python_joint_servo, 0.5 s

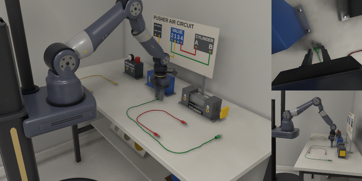R joints -4 66 71 0 42 2, 585 38 800, 0 0 -100, 2 -100 0, 31. Torso joints 565. Base. Camera -207 -975 1460, 48 76 -44, 85 -53 1
arm.servo_j([-0.071, 1.160, 1.246, 0.005, 0.734, 0.043])
arm.gripper.move(0.031)
torso.move(0.565)
base.move(0.000, 0.000, 0.000)

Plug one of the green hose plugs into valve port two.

arm.servo_j([-0.071, 1.186, 1.236, 0.005, 0.717, 0.041])
